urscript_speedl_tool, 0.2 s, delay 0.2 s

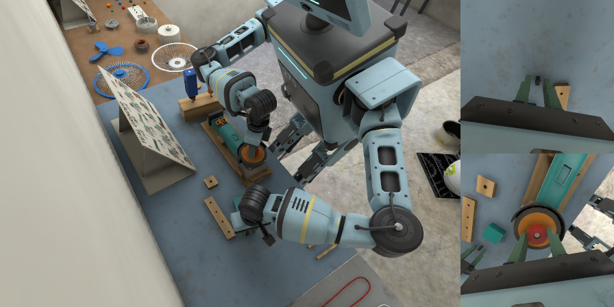R 100 735 557, 1 100 0, 35 0 94, 39. L 80 837 308, 0 100 -1, -96 0 -29, 25. Base. Camera 861, 2 81 59, 100 -3 0

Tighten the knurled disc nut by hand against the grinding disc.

speedl(in_tool([0.000, -0.001, -0.005, 0.00, 0.00, 0.02]), a=5) # right
rq_move(119) # right
speedl(in_tool([0.000, 0.000, 0.000, 0.00, 0.00, 0.00]), a=5) # left
rq_move(197) # left
set_base([0.000, 0.000, 0.00])
